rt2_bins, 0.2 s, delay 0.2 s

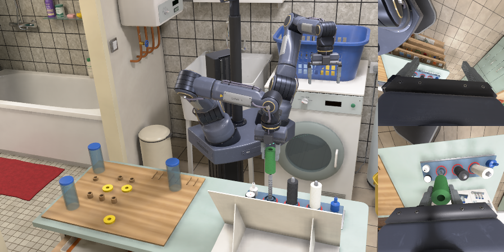R 473 -176 240, 0 0 -100, 76 65 0, 39. L 248 280 353, 16 -11 -98, 56 83 0, 110. Base. Camera 1595 -1024 1125, -80 37 -47, 46 89 -8

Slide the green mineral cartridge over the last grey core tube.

0 128 129 116 128 128 128 185 128 128 128 128 128 128 0 128 128 128
